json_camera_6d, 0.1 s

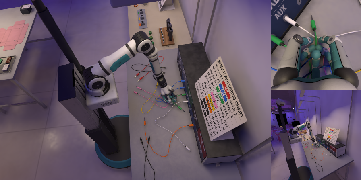R 297 92 1507, 48 83 29, -75 23 62, 19, tips 0 -25 147, 23 -8 147, 6 4 141, 12 -17 93, -6 -4 141. Base. Camera 2225, -13 -53 -84
{"arm": {"position": [0.297, 0.092, 1.507], "rotation": [-0.445, 0.516, -0.732, -0.754, 0.225, 0.617], "gripper": 0.019, "thumb": [0.000, -0.025, 0.147], "index": [0.023, -0.008, 0.147], "middle": [0.006, 0.004, 0.141], "ring": [0.012, -0.017, 0.093], "little": [-0.006, -0.004, 0.141]}, "base": [0.000, 0.000, 0.000]}

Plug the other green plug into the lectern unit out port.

{"arm": {"position": [0.297, 0.090, 1.504], "rotation": [-0.445, 0.516, -0.732, -0.754, 0.226, 0.617], "gripper": 0.017, "thumb": [0.000, -0.025, 0.147], "index": [0.023, -0.008, 0.147], "middle": [-0.002, -0.003, 0.134], "ring": [0.012, -0.017, 0.093], "little": [0.003, 0.001, 0.134]}, "base": [0.000, 0.000, 0.000]}
